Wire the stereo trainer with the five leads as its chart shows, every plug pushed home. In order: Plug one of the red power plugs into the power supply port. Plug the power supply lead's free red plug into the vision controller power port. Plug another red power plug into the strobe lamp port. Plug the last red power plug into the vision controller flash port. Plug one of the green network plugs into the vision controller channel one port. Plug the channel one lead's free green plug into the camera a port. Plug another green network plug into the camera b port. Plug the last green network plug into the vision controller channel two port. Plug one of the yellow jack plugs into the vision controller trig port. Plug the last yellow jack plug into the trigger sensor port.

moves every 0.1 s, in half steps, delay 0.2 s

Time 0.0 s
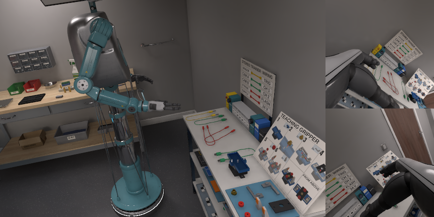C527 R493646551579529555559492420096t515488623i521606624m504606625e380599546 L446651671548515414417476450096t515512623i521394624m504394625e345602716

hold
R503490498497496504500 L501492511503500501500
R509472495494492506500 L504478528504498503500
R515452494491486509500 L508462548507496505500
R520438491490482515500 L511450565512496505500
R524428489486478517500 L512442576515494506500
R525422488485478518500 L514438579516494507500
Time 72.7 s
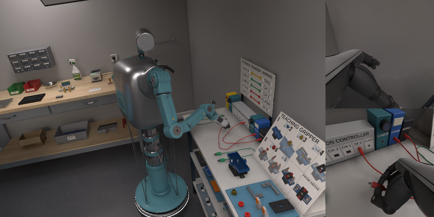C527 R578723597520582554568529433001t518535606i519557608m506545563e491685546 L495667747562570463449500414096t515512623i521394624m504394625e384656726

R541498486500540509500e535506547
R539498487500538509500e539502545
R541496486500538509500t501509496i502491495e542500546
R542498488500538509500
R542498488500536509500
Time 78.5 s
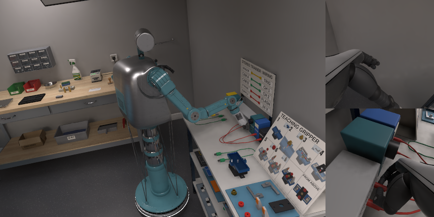C527 R612725593539584538511536407000t515537605i518557608m506545563e522679574 L494667747562570463449500414096t515512623i521394624m504394625e384656726

R494498497e496502489
hold
hold
R499498498
R502498499t503519488i504481487
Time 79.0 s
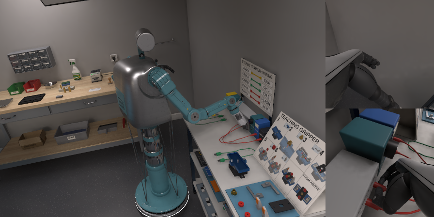C527 R612725593539584538511536408000t516536606i518557608m506545563e521680573 L495667747562570463449500414096t515512623i521394624m504394625e384656726

Rt501507496i501493496
R502498499502500499500t500499500i500501500
Rt500498500
Rt501498500i500502500
Rt501498500i500502500
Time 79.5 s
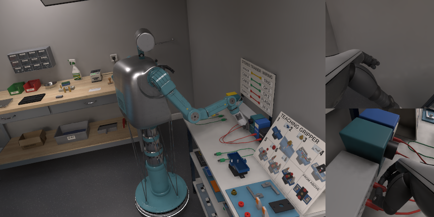C527 R612725593539584538511537408001t516535606i518558609m506545563e521679573 L495667747562570463449500414096t515512623i521394624m504394625e384656727

Rt501494500i499506499m500500502
Rt501492502i499508499m500499506
Rt500495500i499506499m500498507
Ri500502500m500499507
R497498499t500501499m500500506
R484484495
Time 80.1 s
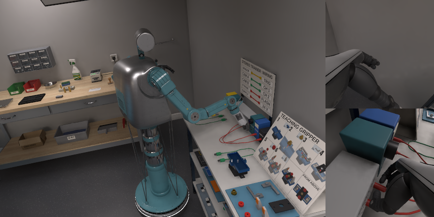C527 R612725593540583538511537408013t517527607i517566608m506543569e521680573 L495667747562570463449500414096t515512623i521394624m504394625e384656726

R469470494
R459460493499498498500
R457456492499492498500m500500501
R461454492499484494500
R466454492499476489500
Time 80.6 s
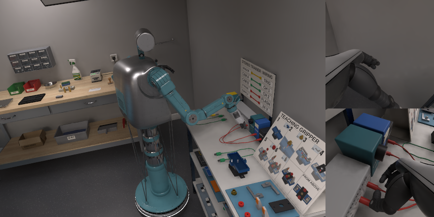C527 R606719592540583538512537408012t517528606i518566608m506544574e517682571 L495667747562570463449500414096t515512623i521394624m504394625e384656726

R470454492499468487500
R473452492501466486500e471502440
R475452491501464486500
R475454491499464487500
R476454493498464485500
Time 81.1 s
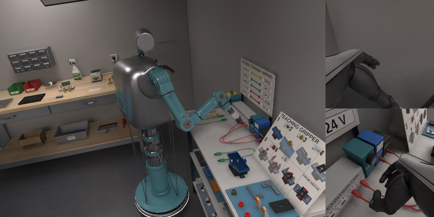C527 R597707590538580547536534413011t517528606i518566608m506543574e508685559 L495667747562570463449500414096t515512623i521394624m504394625e384656726

R476454493500466484500
R475452491501466486500
R475452491501464486500
R476454493500464484500
R476454493500464484500
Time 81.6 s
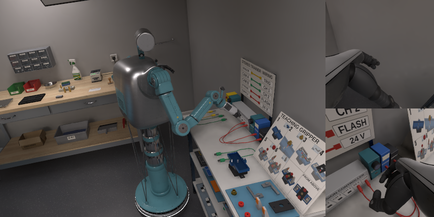C527 R590693588531575559568525431011t517528606i518566608m506543574e500682542 L495667747562570463449500414096t515512623i521394624m504394625e384656726

R476452493499464487500
R476452493499466487500e485468444
R476452493500466484500e483468445
R475454491500464484500e483468450
R476454493501464486500e486468458
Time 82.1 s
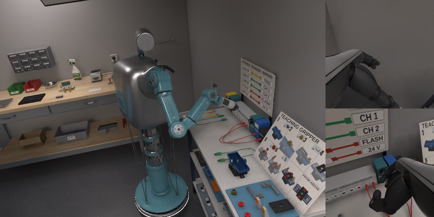C527 R582680587521572566589513457011t517528606i518566608m506543574e495675527 L495667747562570463449500414096t515512623i521394624m504394625e384656726

R478456494499466487500
R481460495500472488500
R484468495501478490500
R490482499502486495500
hold
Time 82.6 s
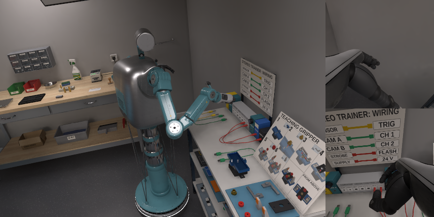C527 R577669586510570570599502483011t517528606i518566608m506543574e492668519 L495667747562570463449500414096t515512623i521394624m504394625e384656726

R500500500500500500500
hold
hold
Lm500501500
Li498500500m500515500
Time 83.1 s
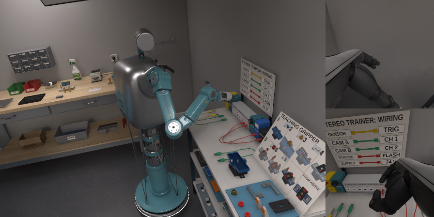C527 R575667585508570571599500489011t517528606i518566608m506543574e492667518 L495667747562570463449500414096t515512623i521394624m504394625e384656726

Li496500500m500547485
Li495500500m501556465
Li496500500m502544453
Lm502520463
hold
Lm501501493
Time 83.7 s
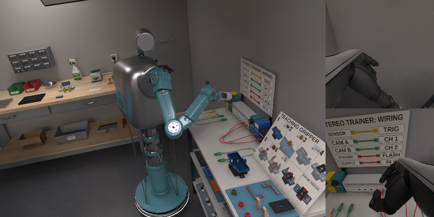C527 R575667585508570571599500489011t517528606i518566608m506543574e492667518 L495667747562570463449500414073t515512623i516395624m505454586e384656726

hold
Lm500500499 B500497497
B498487488
B496474475
B494461463
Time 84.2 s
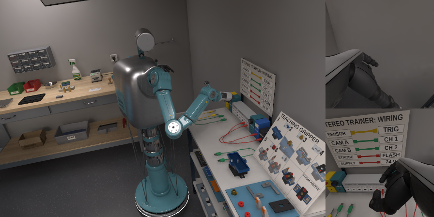C527 R575667584509570571599500488011t517528606i518566608m506543574e491667515 L496667746561569463448500415072t515512623i516395624m506456574e387656725

B493451454
B491444447
B490441443
B490441443
R499500498 B490444446
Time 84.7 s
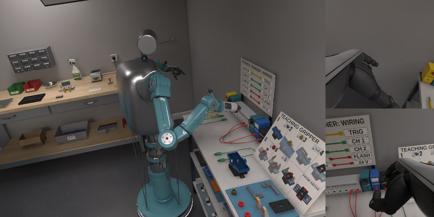C527 R575667545519570569597500474011t517528606i518566608m506543574e482667490 L519667716555570454436500423072t515512623i516395624m506457574e407656713

B492450451
B494459460
B496471472
B497484484
B500493492
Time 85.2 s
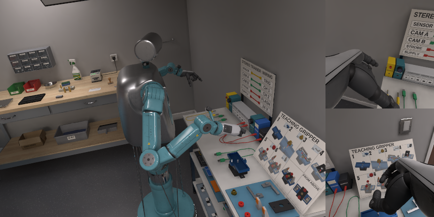C527 R564667489533569564589500455011t517528606i518566608m506543574e461667454 L545667668545570444422500437072t515512623i516395624m506457574e435656687

B503490489
B506477477
B509463463
B511452452
B512444445
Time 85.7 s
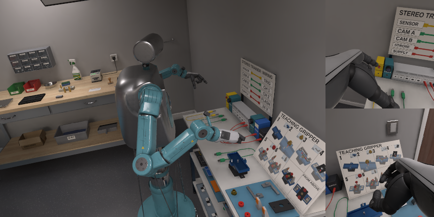C527 R560667478536570562587499450011t517528606i518566608m506543574e457667448 L551667658542569441419500442072t515512623i516395624m506457574e442656682

B513441441
B513441441
B512445444
B511451451
B509461460
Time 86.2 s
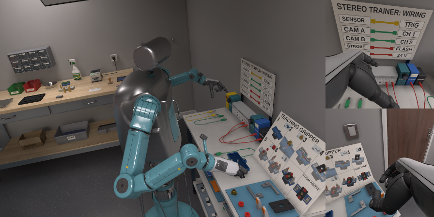C527 R546667422549570552573500432011t517528606i518566608m506543574e436667416 L578667600527570434408500462072t515512623i516395624m506457574e479656646

B507473472
B503486485
hold
hold
hold
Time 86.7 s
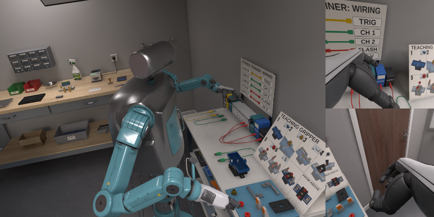C527 R534667396555569547565500424011t517528606i518566608m506543574e427667405 L585667569520570431404500472072t515512623i516395624m506457574e491656631

hold
hold
hold
hold
hold
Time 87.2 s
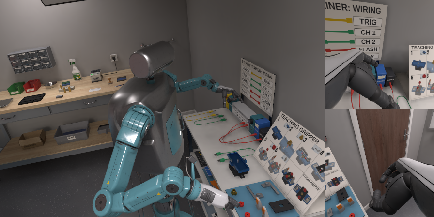C527 R534667398555570546565500424011t517528606i518566608m506543574e427667405 L585667571520570431404500472072t515512623i516395624m506457574e490656631

hold
L494516515501492502500t500495501i500510501
L490534531500482504500t500489501i500516501
L485552547500472504500t500489501i500516501
L483562555500466504500t500487500i500513500
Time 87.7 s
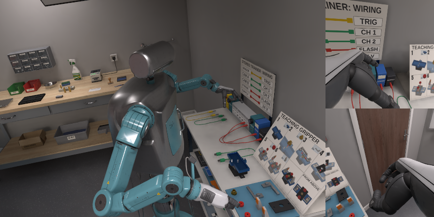C527 R534667397555570546565500424011t517528606i518566608m506543574e427667405 L585668572521570432405500470070t515511623i516397624m506457574e489657631

L481568561501462506500t500488500i500513500
L482568563502462508500t500487500i500513500
L484566562502460508500t500487500i500512500
L483564560504460507500t500488500i500512500
L484560557504460507500t500490500i500506500
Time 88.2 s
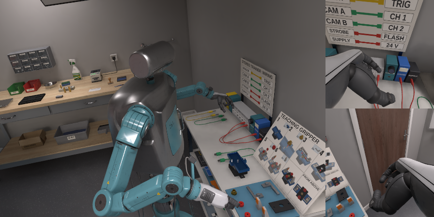C527 R534667398555570546565500424011t517528606i518566608m506543574e427667405 L581684587537572441418495443039t515492624i516421625m506457574e474666621

L485556554506462506500t500491500i500504500
L487552551506462506500t500491500i500503500e488532450
L488546548507460508500t501490498i501513497m500500499e497532449
L488540544507460508500t499500500i500501500m500499500e505532447
L488536541506462506500t500498500i500502500m500499500
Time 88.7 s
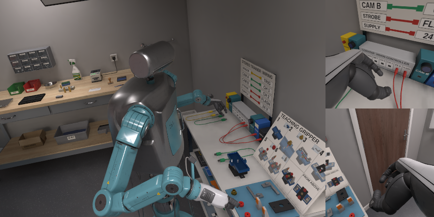C527 R534667398555570546565500424011t517528606i518566608m506543574e427667405 L578700602551576459443494418018t515477624i516431625m506457574e467675607

L490532535506462506500t501482495i502515495m500500498
L489528534507460508500t500500501i499498501m500501500e519522464
L490526531507460508500t500503501i499495501e522514481
L490526531507462508500e526514481
L489524529504462507500m500500501e528514484
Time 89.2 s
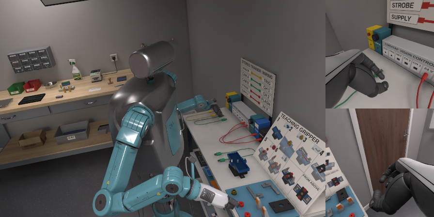C527 R534667397555570546565500424011t517528606i518566608m506543574e427667405 L575709614556581483476496403000t516464622i517445622m506456573e470683595

L490522526504464507500t500501500e529510495
L492518523504470507500e528508496
L494514517503476505500
L496508509502486503500
hold
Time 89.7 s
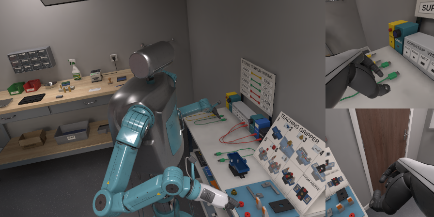C527 R534667398555570546565500424011t517528606i518566608m506543574e427667405 L572715622553585504509499400013t515473624i515434625m506457574e476685592

hold
L514508513500502500500
L528516526500504500500
L535524533500506500500
L537526534498506501500
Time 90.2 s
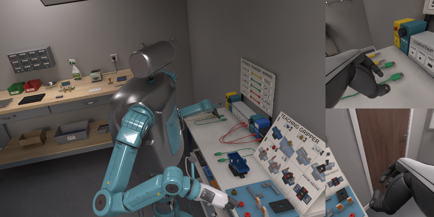C527 R534667397555570546565500424011t517528606i518566608m506543574e427667405 L573717624552585508515500401013t515473624i515434625m506457574e479686591

L530526529500504500500
L521526521
L510528510500502500500e507498508
L505528504e503498505
L500524500
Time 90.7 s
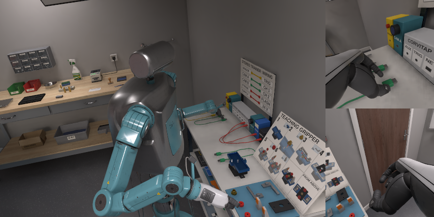C527 R534667398555570546565500424011t517528606i518566608m506543574e427667405 L581724632552585506511500401013t515473624i515434625m506457575e486686594

L500518500
hold
hold
L499502498
Lt500495500i500504500
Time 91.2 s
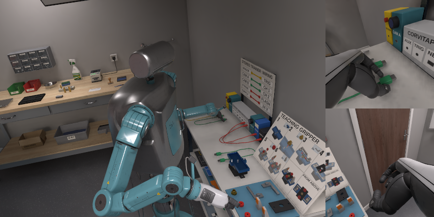C527 R534667397555570546565500424011t517528606i518566608m506543574e427667405 L582729632552585505510500401013t515473624i515434625m506457575e487686594

hold
Lt499495500i500504500
Lt499495500i500505500
Lt499496500
Lt499499500i500501500
Lt500488496i502511496m500500498
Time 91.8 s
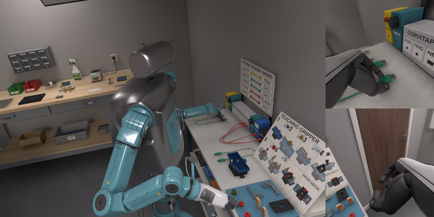C527 R534667397555570546565500424011t517528606i518566608m506543574e427667405 L581729632552585505510500401006t516468625i515438626m506457574e486686594

Lt501477491i504521491m500500497
Lt503470486i506528486
Lt501477491i503521491m500500497
Lt500486495i502514495m500500497
Lt500488496i502512496m500500497
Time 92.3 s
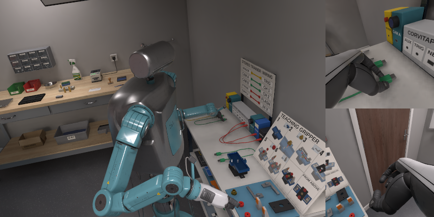C527 R534667398555570546565500424011t517528606i518566608m506543574e427667405 L581729632552585505510500401003t516466624i516440625m506457572e486686594

Lm500500497
Lm500500497
hold
L500498500m500500497
L500480500
L502462499m500500497
L505450488499500498500
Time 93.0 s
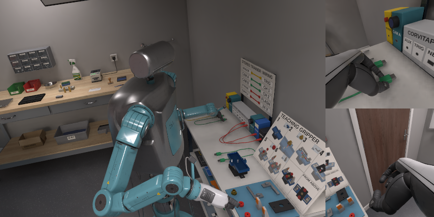C527 R534667398555570546565500424011t517528606i518566608m506543574e427667405 L581729632551586505510500401004t516466624i516440625m507456566e486686594

L508454473496498497500
L518472446498492501500m500499499e527510478
L530494426500488504500e548514459
L539500418502488503500t501486495i502514495m500499499e557514450
L542496424502492503500t501487496i502512496
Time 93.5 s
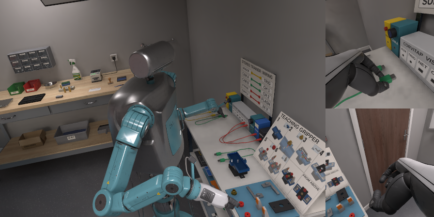C527 R533667398555570546565500424011t517528606i518566608m506543574e427667405 L584719624551586506514499401004t516466624i516440625m507456563e491687590

L542498440
L542504460499500503500
L537510484
L531510499
L517506502
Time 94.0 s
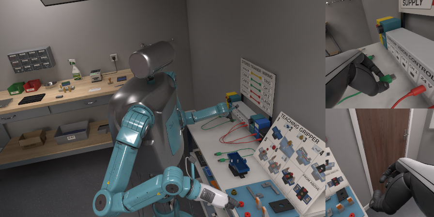C527 R534667397555570546565500424011t517528606i518566608m506543574e427667405 L593719609549587509519500402004t516466624i516440625m507455563e502689582

L505502502
hold
hold
L510500501501500497500
L523500503
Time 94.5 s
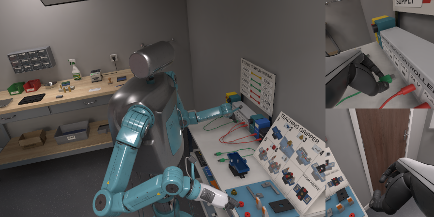C527 R534667398555570546565500424011t517528606i518566608m506543574e427667405 L598721609548587509518500402004t516466624i516440625m507455563e506688581

L527500503502502499500
L522502502502502499500
L517502502502502499500
L513500502
L511500503
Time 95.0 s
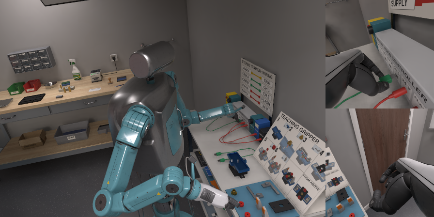C527 R534667398555570546565500424011t517528606i518566608m506543574e427667405 L603721610550586510517501402004t516466624i516440625m507455563e511687581

L510500501
L510500501t503484495i503515495
Lt503481493i503518493
Lt504479492i504521491
Lt504476490i504524489
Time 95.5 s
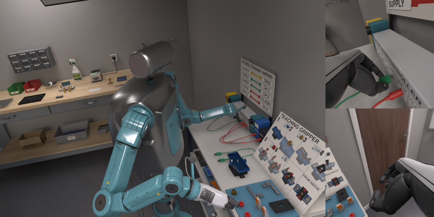C527 R533667398555570546565500424011t517528606i518566608m506543574e427667405 L605721610550586510517501402004t515466624i516440625m507455563e512686581

Lt505474489i505527488
Lt505473488i504528486
hold
L510500497
L515500494
